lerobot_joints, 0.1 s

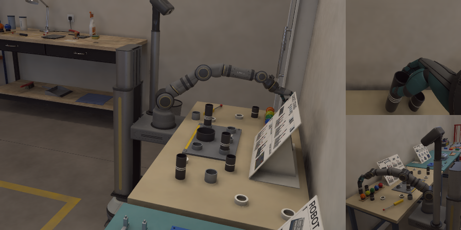R joints -20 45 -14 53 -7 27 58, 737 148 129, 42 37 -83, 85 -49 21, 35, tips 13 14 105, 18 62 106, 3 62 105. Torso joints 355. Base. Camera 584 -1758 701, -24 90 -36, 96 28 5
{"j1.pos": -20.3, "j2.pos": 44.7, "j3.pos": -13.8, "j4.pos": 52.7, "j5.pos": -7.1, "j6.pos": 27.3, "j7.pos": 57.8, "grip.pos": 44, "thumb_x.pos": 12.6, "thumb_y.pos": 14.3, "thumb_z.pos": 104.9, "index_x.pos": 17.8, "index_y.pos": 61.9, "index_z.pos": 105.6, "middle_x.pos": 3.0, "middle_y.pos": 62.3, "middle_z.pos": 105.2, "t1.pos": 354.8, "forward.pos": 0.0, "left.pos": 0.0, "turn_left.pos": 0.0}

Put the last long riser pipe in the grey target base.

{"j1.pos": -19.0, "j2.pos": 39.6, "j3.pos": -12.0, "j4.pos": 51.5, "j5.pos": -6.3, "j6.pos": 33.5, "j7.pos": 54.1, "grip.pos": 24, "thumb_x.pos": 14.6, "thumb_y.pos": 32.3, "thumb_z.pos": 100.9, "index_x.pos": 17.8, "index_y.pos": 49.9, "index_z.pos": 102.6, "middle_x.pos": 4.0, "middle_y.pos": 54.3, "middle_z.pos": 103.2, "t1.pos": 354.8, "forward.pos": 0.0, "left.pos": 0.0, "turn_left.pos": 0.0}
